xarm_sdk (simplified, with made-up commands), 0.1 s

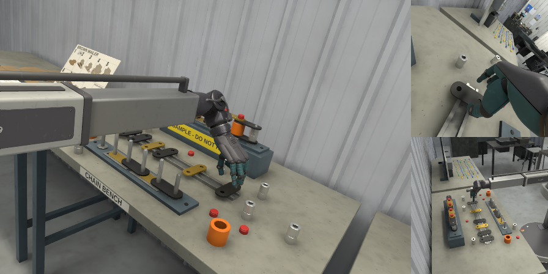R 849 -75 912, 8 1 -100, 9 -100 0, 28, tips 15 11 122, 21 81 123, 6 28 74, -13 81 119, -28 85 105. Base. Camera 170 -496 1311, 73 59 -35, 68 -71 21
arm.set_servo_cartesian([849.3, -74.9, 912.0, 180.0, -4.6, 4.9])
arm.set_gripper_position(259)
arm.move_thumb(14.9, 11.3, 122.0)
arm.move_index(21.1, 81.0, 123.1)
arm.move_middle(5.5, 28.5, 74.3)
arm.move_ring(-12.6, 81.4, 119.1)
arm.move_little(-28.0, 85.4, 105.5)
base.move(0.0, 0.0, 0.0)

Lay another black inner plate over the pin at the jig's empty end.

arm.set_servo_cartesian([849.5, -75.0, 906.0, 180.0, -4.6, 4.9])
arm.set_gripper_position(265)
arm.move_thumb(14.8, 11.3, 122.0)
arm.move_middle(5.5, 28.5, 74.1)
arm.move_little(-27.9, 86.1, 105.5)
base.move(-0.1, 0.1, 0.0)
